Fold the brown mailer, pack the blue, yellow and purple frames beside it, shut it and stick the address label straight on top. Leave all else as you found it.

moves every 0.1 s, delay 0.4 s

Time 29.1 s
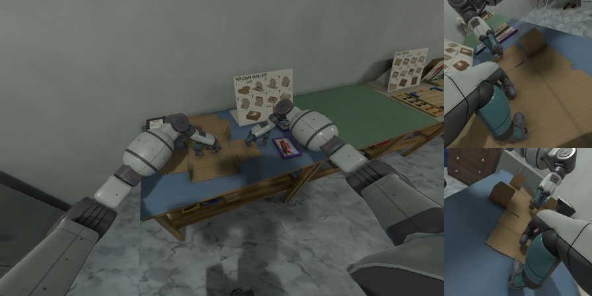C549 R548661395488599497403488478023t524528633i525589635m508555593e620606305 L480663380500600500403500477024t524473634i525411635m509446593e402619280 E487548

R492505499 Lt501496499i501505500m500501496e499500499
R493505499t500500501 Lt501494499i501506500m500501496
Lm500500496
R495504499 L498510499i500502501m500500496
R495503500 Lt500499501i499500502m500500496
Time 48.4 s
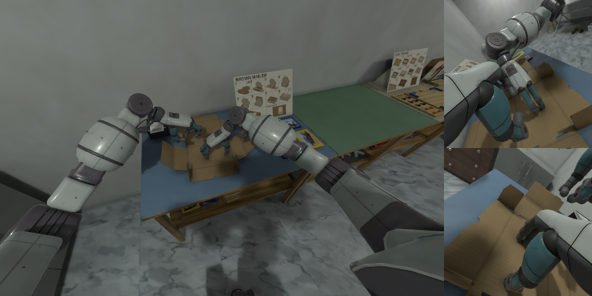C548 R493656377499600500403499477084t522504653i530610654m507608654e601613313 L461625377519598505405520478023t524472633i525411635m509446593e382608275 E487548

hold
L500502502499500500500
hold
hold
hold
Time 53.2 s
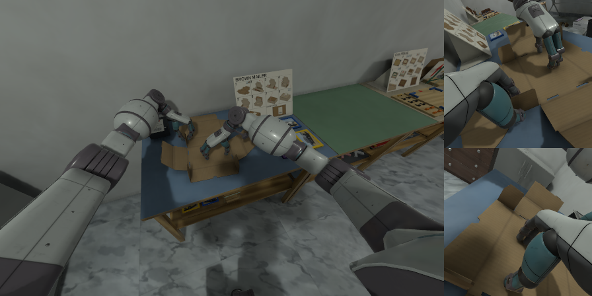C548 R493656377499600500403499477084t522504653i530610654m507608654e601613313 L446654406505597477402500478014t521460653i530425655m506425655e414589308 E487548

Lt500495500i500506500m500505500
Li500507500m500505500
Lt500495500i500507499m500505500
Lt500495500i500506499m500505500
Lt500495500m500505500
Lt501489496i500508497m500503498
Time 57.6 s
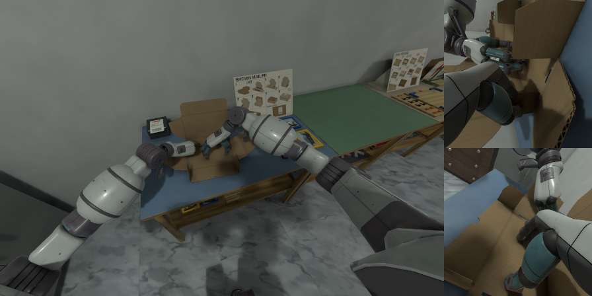C549 R493656377499600500403499477084t522505653i530610654m506609654e601612313 L452650384483562576403501477000t517451652i529434655m506434653e376625245 E487548

hold
hold
Rt500500499
hold
R500503502
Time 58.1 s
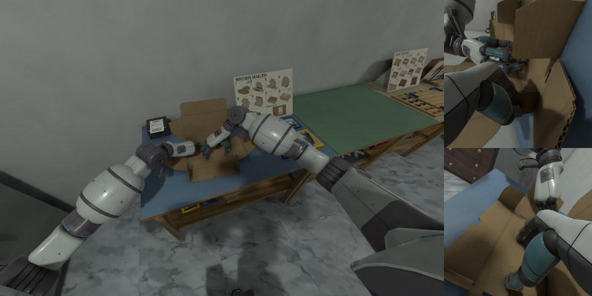C549 R494656376500600500403500477084t522506654i529610654m506610654e601611314 L452650384483562576403501477000t518451652i529434655m506434653e376625245 E487548

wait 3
R500499502t500505500i500496500m500497500
R501495501t500509500i500493500m500493500
R505484500t500511500i500490500m500490500
R511475498t500512500i500489500m500489500
R518467496501501500500t500511500i500489500m500489500
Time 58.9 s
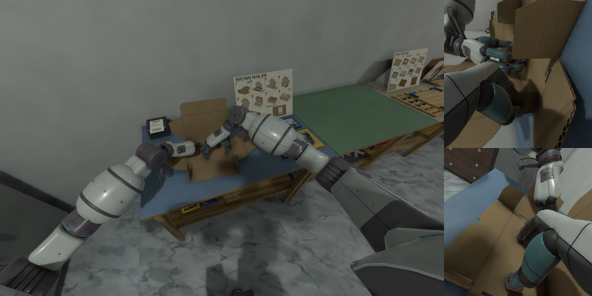C549 R494656377500600500403500477083t522507653i529610654m506610654e601611314 L452650384483562576403501477000t518451652i529434655m506434653e376625245 E487548

R522467493503501501500t500510500i500489500m500489500
R522473492507500502500t500508500i500489500m500489500
R520483491510500503500t500508500i500489500m500489500
R518493491514500503500t500508500i500495500m500495500
R516498492517500504500t500503500i501495500m500495500
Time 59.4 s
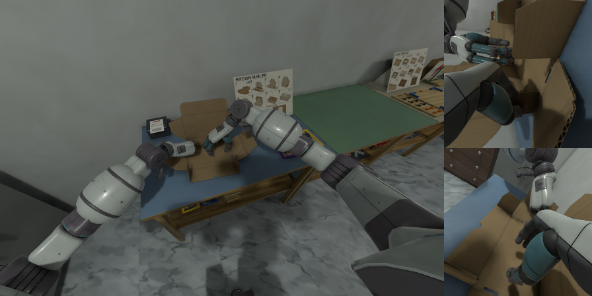C549 R499644375500600502402500478052t522522653i529595655m506595654e609607313 L452650384483562576403501477000t518451652i529434655m506434653e376625245 E487548

R515501492519499505500t500502500
R515501492519499505500t500499500i501500500m499500500
R515501491519500505500t500506499i500496499m500498499
R515501491519500505500t499500500i500499500m500499500
R514502490519500504500i499500500m500499500
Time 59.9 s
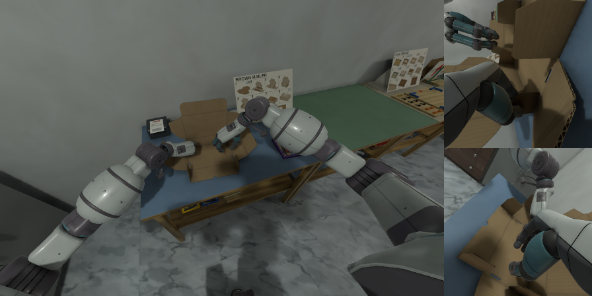C549 R508637371495597525402500478030t522532653i530583655m506583654e626605301 L452650384483562576403501477000t518451652i529434655m506434653e376625245 E487548

R513504489519500504500t500506499i499496499m500498500
R510507487519499505500t500500501i500501500m500500501
R509509485519499505500t500502500i500499500m500499500
R507510484519500505500t500498501i500503501m500501500
R507510484519500504500
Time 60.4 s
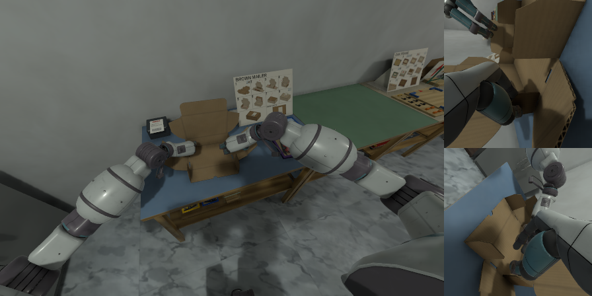C549 R516636367488580559402500479026t521534653i530580654m506581654e641602284 L452650384483562576403501477000t518451652i529434655m506434653e376625245 E487548

R505511485518500504500
R505513488515500503500
R503516492510500502500
R501518496506500501500
R500519499
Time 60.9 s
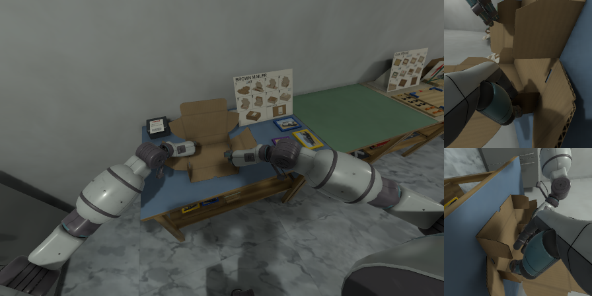C549 R519639360482558579402500478026t521535653i530581655m506581654e650603265 L452650384483562576403501477000t518451652i529434655m506434653e376625245 E487548

R500518501
R500513502
R500509501
hold
hold
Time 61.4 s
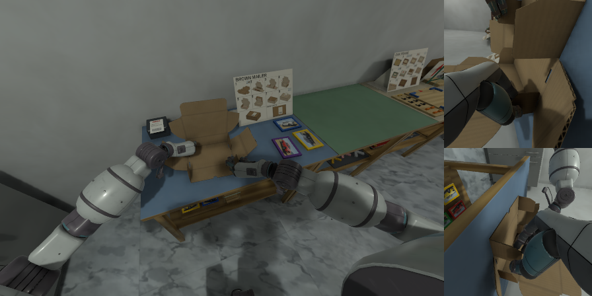C549 R520646357481547586402500478026t521535653i530581655m506581654e650608257 L452650384483562576403501477000t518451652i529434655m506434653e376625245 E487548

hold
hold
hold
R499501502
hold
hold
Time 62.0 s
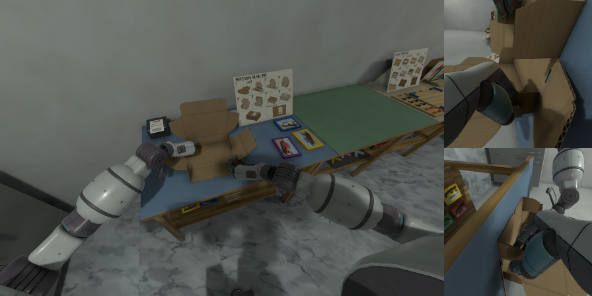C549 R520649357481547586402500478026t521535653i530581655m506581654e649609256 L452650384483562576403501477000t518451652i529434655m506434653e376625245 E487548

hold
Rt500505500i500496500m500497500
Rt500506500i500495500m500495500
Rt500506500i500495500
Rt500505500i500494500m500495500
Rt500505500i500495500m500495500
Rt500505500i500494500m500495500
Rt500505500i500494500m500495500
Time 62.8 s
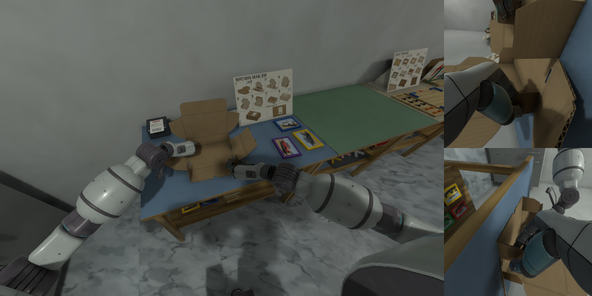C549 R520649357481547586402500478018t521539653i529577655m506578654e649609256 L452650384483562576403501477000t518451652i529434655m506434653e376625245 E487548

Rt500505500i500494500m500495500
Rt500505500i500494500m500495500
Rt500501500i500498500m500495500
Rt501512495i500491496m500497498
R500501502t503525490i500484493m500494496
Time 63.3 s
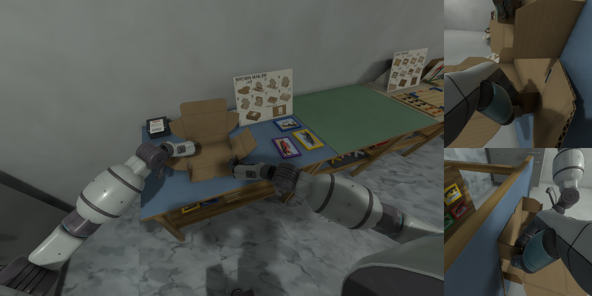C549 R520649357481547586402500478003t522546654i529569655m506570655e649609256 L452650384483562576403501477000t518451652i529434655m506434653e376625245 E487548

Rt504535483i499478489m501491494
Rt504533485
hold
hold
R500500503497500500500
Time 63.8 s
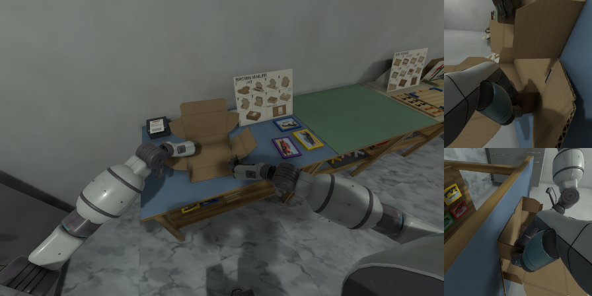C549 R520649357481547586402500478000t522549653i531566655m506567654e649609256 L452650384483562576403501477000t518451652i529434655m506434653e376625245 E487548

R500498505494500499500
R499496509489500497500
R498494511485500496500
R497493514482500495500
R497494515480500495500
R496495516479500495500
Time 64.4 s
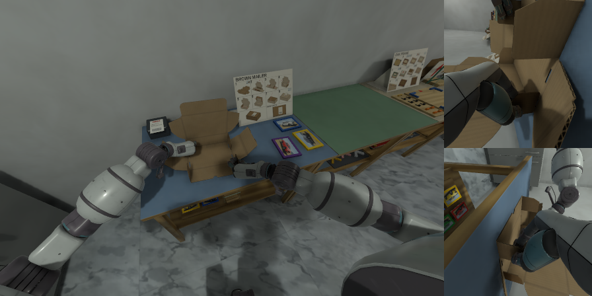C549 R520648358481551584402500478000t522549653i532566655m506567654e650606262 L452650384483562576403501477000t518451652i529434655m506434653e376625245 E487548

R496496517479500496500
R495497518479500496500
R495498518479500495500
R495500518479500495500
R495501518478501495500
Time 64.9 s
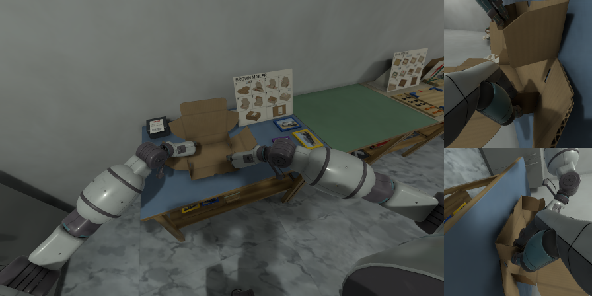C549 R519646364486576564402501478000t522549653i532565654m507568654e646600280 L452650384483562576403501477000t518451652i529434655m506434653e376625245 E487548

R495503519478501495500
R494505519479501495500
R495507518479500495500
R495508517479500495500
R495510517480500495500
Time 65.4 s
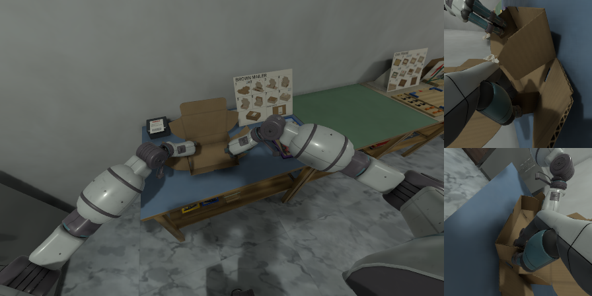C548 R517645371493595530403500478000t522549653i532565654m507568654e633601297 L452650384483562576403501477000t518451652i529434655m506434653e376625245 E487548

R495511517480501495500
R496513516480501495500
R496514515480501495500
R496515514481500495500
R497515513483500495500
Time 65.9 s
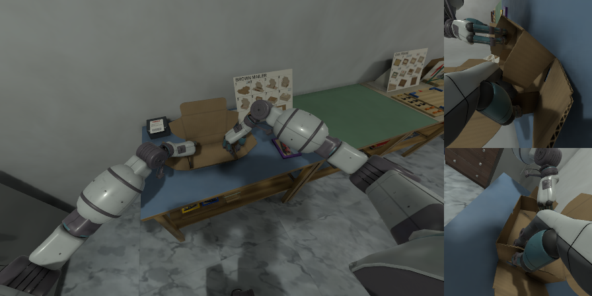C548 R516647376500600499403500477000t522549653i532565654m507569654e617602311 L452650384483562576403501477000t518451652i529434655m506434653e376625245 E487548

R498513509487500496500
R498511506492500497500t505532485i497479490m500488494
R499508503496500498500
hold
hold
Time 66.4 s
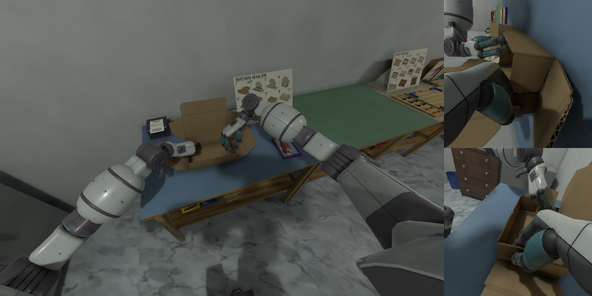C548 R515651381507594467403499478000t522549653i532565654m507569654e600602321 L452650384483562576403501477000t518451652i529434655m506434653e377625245 E487548

hold
L501511500499500501500
L501511501501500501500
L501510502504499502500
R499505502 L500508502507498503500
L500507503509498503500
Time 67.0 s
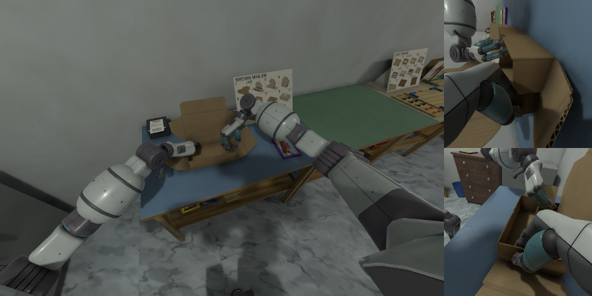C548 R514651382509592461403500478000t521550653i528565654m506569655e598602323 L452650384482562577403501477000t518451652i529434655m506434653e376625245 E487548

R500504502 L499506504510498503500
L499506503510499503500
L500506502510499503500
L500506501510500503500
L500505501509500503500
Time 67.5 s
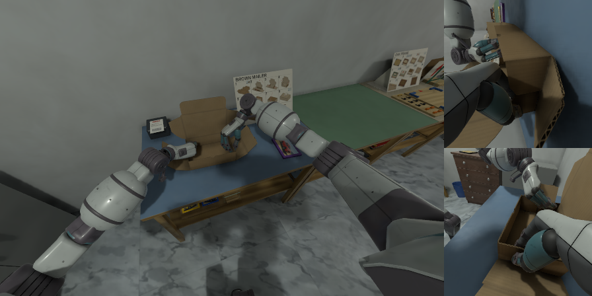C549 R514651382509592461403500478000t521550653i528565654m506569654e598602323 L452650385479551583403500475000t518451652i529434654m506434654e380631239 E487548

L499505501506500503500
L500504501504499502500
hold
hold
hold
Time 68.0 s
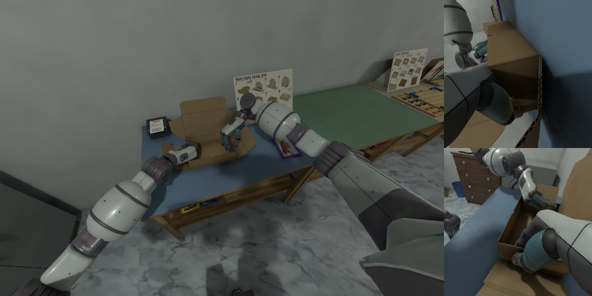C549 R514651382509592462403500478000t521550653i528565654m506568654e598602322 L452651385476537590403501474000t519451652i529435654m506434654e384635233 E487548

R500505500501500500500t504520493i501487495m501492496
R500504500502500500500t501503499i500498499m500499499
R500504499503500500500t500499500i499500500m500501500 Lt506469486i500521491m500510494
R500503499504500501500i499501500
R500502499505500501500t500500499m500501500
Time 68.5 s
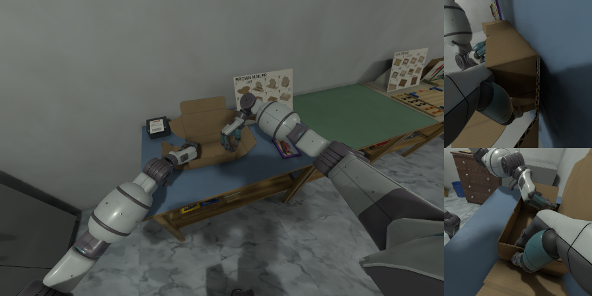C549 R514651382508592462403500478000t521549653i529566654m506569654e598602322 L452651385476537590404501474000t519451652i529435654m506434654e385636233 E487548

R501501499505500502500t500500499i500501500m500501500
R500500498505500502500t500497500i500504500m500504500
R500498499506500502500t500492500i500511500m500507500
R500493498508500502500t500490501i501511500m500507500
R501488498511500503500t500494500i501507500e521495491
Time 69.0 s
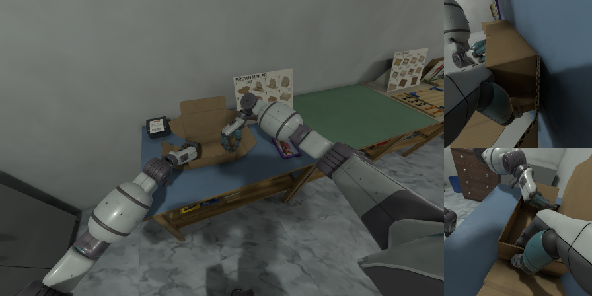C549 R514651381507595468403500478002t521547653i528568655m506571655e601602320 L452651385476537590403500474000t518451652i525435654m506434654e384636233 E487548

R501482497514500504500i501502500 Lt506469486i504522490
R502476498516500505500
R503470500514500507500
R506465506510499508500
R508462513503498508500
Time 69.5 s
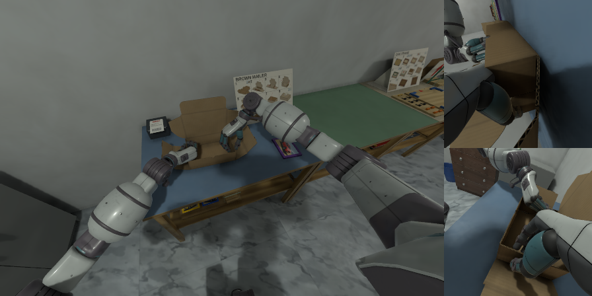C549 R514646381503599485403500478020t521538653i529579655m506578655e610601316 L452651385476537590403500474000t518451652i525435654m506434654e384636233 E487548

R509463518499498508500
R507471516497498507500
R505482510497498504500
R502491505498499502500
Lt504470486i502521490m501511494
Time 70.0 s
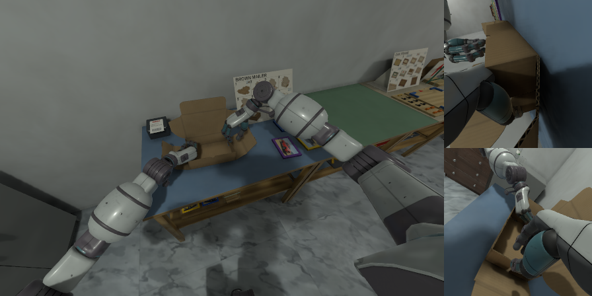C549 R518626386489599499404489475020t521538653i530579655m506578655e617597314 L452651385476537590404500474000t518451652i527435654m506434654e384636233 E487548

hold
hold
hold
hold
R500501500
hold
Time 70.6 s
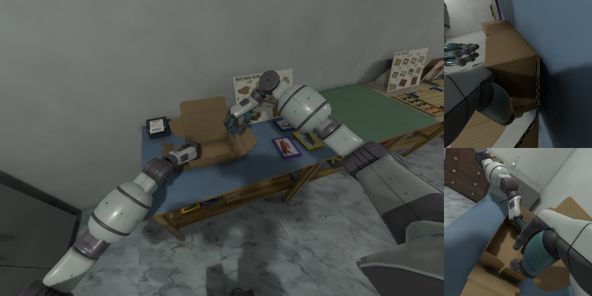C549 R518623388486599496404486474020t521538653i530579655m506578655e616596316 L452651385476537590404501474000t519451652i529435654m506434654e385636233 E487548

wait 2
Rt500498501i500502501m500499499
Rt500487503i499515503m501491493
Rt500471503i496531502m502478471
Rt501459500i494543498m502479454
Rt501465497i493532496m502487454
Rt501475496i496520496m501499470
Rt500488497m500500485
Li500520491
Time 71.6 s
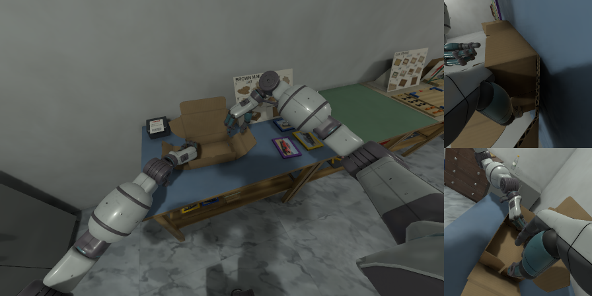C549 R518623388486599496404486474062t521504656i525617656m508555616e616596316 L452651385476537590404501474000t519451652i529435654m506434654e385636233 E487548

hold
Rt500499500
R501500501t500507501i499491501
R502501501t500511502i499487502
R505501502500500501500t500512501i500486501
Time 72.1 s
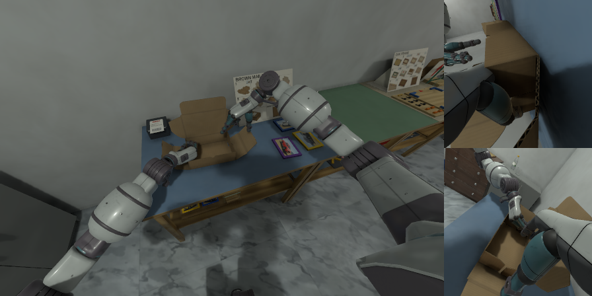C549 R518623388486599496404486474084t522487652i522629653m508554593e616596316 L452651385476537590404500474000t517451652i525435654m506434654e385636233 E487548

R509502504t500510500i500489500
R513502505499500502500t500506500i500490500
R514502506499500503500i500490500e507497497 Lt504470487i503521491
R514502506t500501498i500489500
R514501506499500502500t500505499i500489500
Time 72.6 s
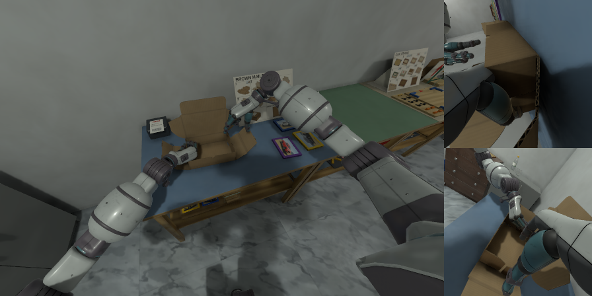C549 R520623389486599496404485474064t522499655i522613655m508554593e617596315 L452651385476537590404500474000t517451652i525435654m506434654e385636233 E487548

R514502505499500502500t500509500i500489500 Lt501469486i496518492m501511493
R515503506499500502500t500510500i501489500
R515502506499500503500t500511500i501489500
R514502506t500511500i501489500
R514503506500501502500t500511500i501489500
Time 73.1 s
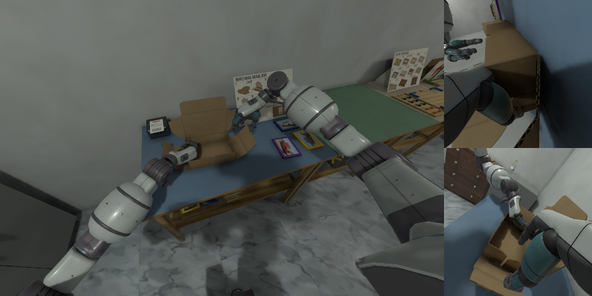C549 R527624391481598495405481475048t522507653i522596655m508554593e620595313 L452650385476536590404501474000t520452652i534436655m506434653e385636233 E487548

R513502506500500502500t500511500i501490500
R514502506499500503500t499511500i500495500
R514502506t500511500i500497500
R515503506499500502500t500511500
R515502506499500502500t500501500i500498500
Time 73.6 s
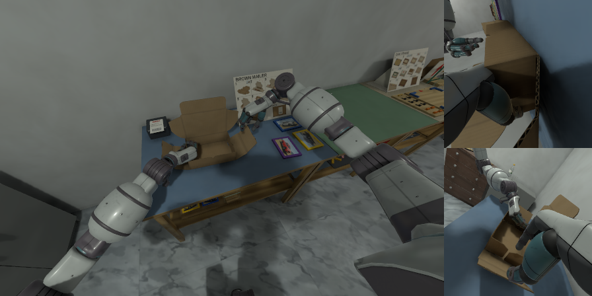C549 R535625394477597494406476475023t522523653i523579655m508554593e622595312 L452651385476536590404501474000t519452652i532435655m506434653e385636233 E487548

R514502506499500502500t501510498i502488497m500500497
R514502506499500502500t500502500i500500501m501500500
R514502506499500502500t500504500i500503500
R515502506499501502500t500502500i500501500m500500501 Lt502469486i497519491
R514502506500501502500t500502500i500502500
